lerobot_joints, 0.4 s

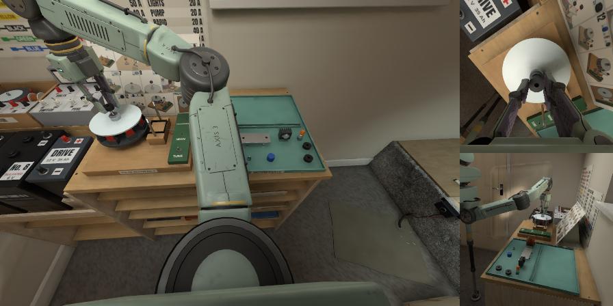R joints 1 110 -78 71 106 -108 -166, 681 351 168, 0 0 -100, 88 -48 0, 27. Torso joints 564. Base. Head -3 52. Camera 231 -4 467, 62 -4 -78, -6 -100 0
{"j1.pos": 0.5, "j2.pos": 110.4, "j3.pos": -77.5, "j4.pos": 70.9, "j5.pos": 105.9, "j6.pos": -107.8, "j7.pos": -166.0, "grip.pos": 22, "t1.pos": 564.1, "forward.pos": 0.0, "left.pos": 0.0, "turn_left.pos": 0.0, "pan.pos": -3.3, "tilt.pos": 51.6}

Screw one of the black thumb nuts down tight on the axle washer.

{"j1.pos": 0.9, "j2.pos": 109.3, "j3.pos": -77.7, "j4.pos": 72.1, "j5.pos": 105.4, "j6.pos": -107.1, "j7.pos": -165.5, "grip.pos": 15, "t1.pos": 564.1, "forward.pos": 0.0, "left.pos": -0.1, "turn_left.pos": 0.0, "pan.pos": -3.1, "tilt.pos": 51.5}
